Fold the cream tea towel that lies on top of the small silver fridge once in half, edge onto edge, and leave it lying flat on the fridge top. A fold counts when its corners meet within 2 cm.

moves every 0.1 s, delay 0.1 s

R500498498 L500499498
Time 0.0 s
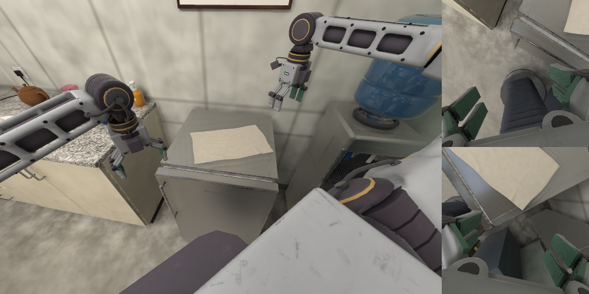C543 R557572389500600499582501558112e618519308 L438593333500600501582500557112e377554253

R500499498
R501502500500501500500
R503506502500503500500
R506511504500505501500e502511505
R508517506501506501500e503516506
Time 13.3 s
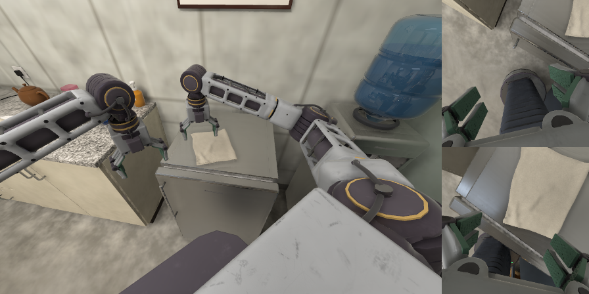C543 R474604381500600500597500522112e568571351 L438593333500600501582500557112e377554253

hold
hold
hold
hold
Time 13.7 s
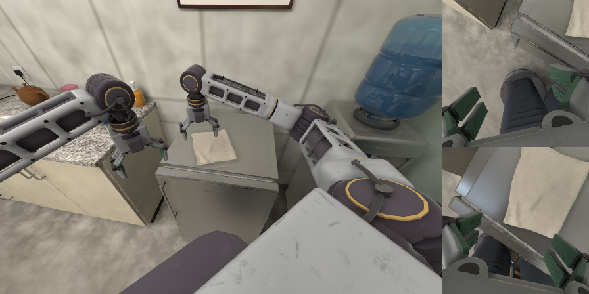C543 R475604381500600500597500522112e569571351 L438593333500600501582500557112e378554253

hold
hold
hold
hold
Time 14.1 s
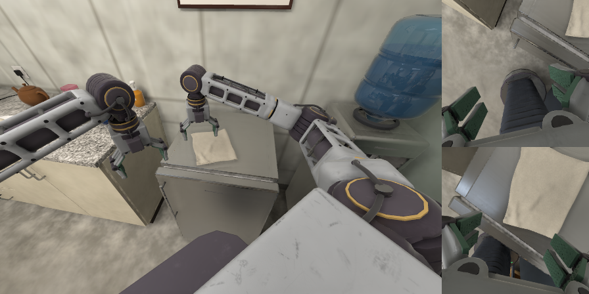C543 R475604381500600500597500522112e568571351 L438593333500600501582500557112e378554253

hold
hold
hold
hold
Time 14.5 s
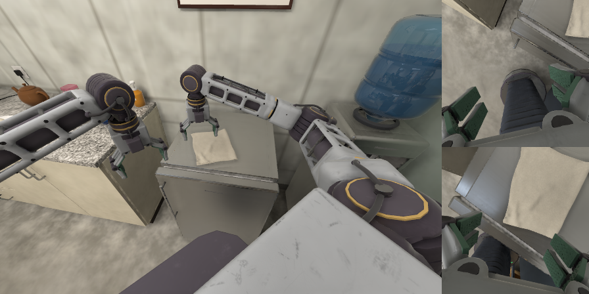C543 R475604381500600500597500522112e568571351 L438593333500600501582500557112e378554253

done
